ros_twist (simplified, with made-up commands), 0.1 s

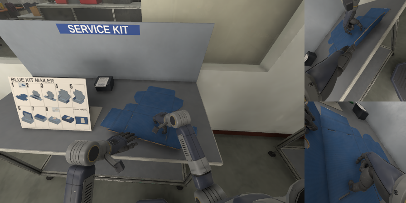R 507 -63 863, 1 0 -100, 88 48 1, 41, tips 14 9 119, 15 87 121, 6 44 74, -10 41 66, -22 39 60. L 339 124 908, -7 4 -100, -86 51 8, 30, tips 55 -104 74, 26 -143 97, 4 -154 102, -17 -145 97, -40 -124 85. Base. Camera 110 -3 1475, 71 -3 -70, -5 -100 0

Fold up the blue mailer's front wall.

right_twist: {linear: {x: 0.000, y: 0.000, z: 0.000}, angular: {x: 0.00, y: 0.00, z: 0.00}}
right_gripper: {position: 0.038}
right_thumb: {thumb_x: 0.000, thumb_y: 0.000, thumb_z: 0.000}
right_index: {index_x: 0.000, index_y: 0.000, index_z: 0.000}
right_middle: {middle_x: 0.000, middle_y: 0.000, middle_z: 0.000}
right_ring: {ring_x: 0.000, ring_y: 0.000, ring_z: 0.000}
right_little: {little_x: 0.000, little_y: 0.000, little_z: 0.000}
left_twist: {linear: {x: -0.006, y: 0.053, z: -0.049}, angular: {x: 0.12, y: 0.18, z: -0.01}}
left_gripper: {position: 0.030}
left_thumb: {thumb_x: 0.000, thumb_y: 0.000, thumb_z: 0.000}
left_index: {index_x: 0.000, index_y: 0.000, index_z: 0.000}
left_middle: {middle_x: 0.000, middle_y: 0.000, middle_z: 0.000}
left_ring: {ring_x: 0.000, ring_y: 0.000, ring_z: 0.000}
left_little: {little_x: 0.000, little_y: 0.000, little_z: 0.000}
cmd_vel: {linear: {x: 0.000, y: 0.000}, angular: {z: 0.00}}
